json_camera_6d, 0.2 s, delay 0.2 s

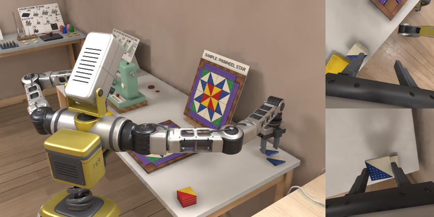R 454 170 1402, 5 89 46, 90 -23 36, 55. L -311 24 1624, 4 89 46, -52 42 -75, 74. Base. Camera 1658, -4 -89 -46
{"right": {"position": [0.454, 0.170, 1.402], "rotation": [-0.423, -0.396, 0.815, 0.905, -0.231, 0.357], "gripper": 0.055}, "left": {"position": [-0.311, 0.024, 1.624], "rotation": [0.853, 0.208, -0.478, -0.520, 0.416, -0.746], "gripper": 0.074}, "base": [0.000, 0.000, 0.000]}

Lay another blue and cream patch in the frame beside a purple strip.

{"right": {"position": [0.342, 0.158, 1.431], "rotation": [-0.452, -0.390, 0.802, 0.891, -0.247, 0.382], "gripper": 0.049}, "left": {"position": [-0.311, 0.024, 1.624], "rotation": [0.853, 0.208, -0.479, -0.520, 0.416, -0.746], "gripper": 0.074}, "base": [0.000, 0.000, 0.000]}
